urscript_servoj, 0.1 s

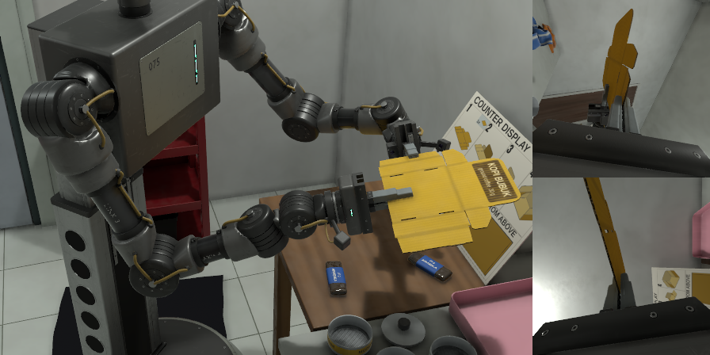R joints 17 -6 -26 103 -1 -18 89, 632 25 337, 86 47 22, 23 4 -97, 1. L joints 24 23 -2 88 -56 30 109, 596 177 324, 38 -86 35, -36 21 91, 1. Torso joints 803. Camera 910 -1063 1142, -38 72 -57, 88 47 1
servoj([0.2962, -0.1082, -0.4591, 1.8001, -0.0216, -0.3167, 1.5484]) # right
rq_move(252) # right
servoj([0.4200, 0.3953, -0.0283, 1.5273, -0.9719, 0.5275, 1.8957]) # left
rq_move(252) # left
set_torso([0.803])

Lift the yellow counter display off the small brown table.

servoj([0.2969, -0.1081, -0.4588, 1.7987, -0.0221, -0.3166, 1.5486]) # right
rq_move(255) # right
servoj([0.4198, 0.3940, -0.0292, 1.5252, -0.9707, 0.5312, 1.8905]) # left
rq_move(255) # left
